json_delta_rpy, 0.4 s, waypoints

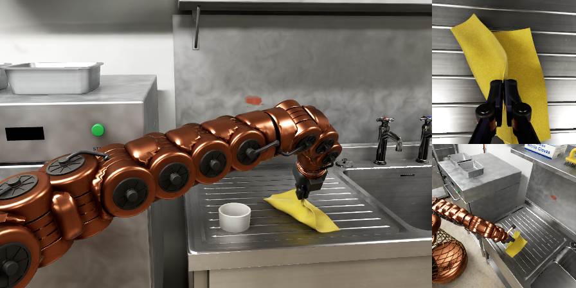R 570 -637 80, 60 -9 -79, 2 -99 13, 3. Camera -333 -302 481, 96 -11 -27, -11 -99 0

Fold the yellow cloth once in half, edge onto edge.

{"arm": {"position": {"x": 7.9, "y": -40.3, "z": -2.1}, "rotation": {"roll": -1.4, "pitch": -6.6, "yaw": -8.0}, "grip": 0.05}}
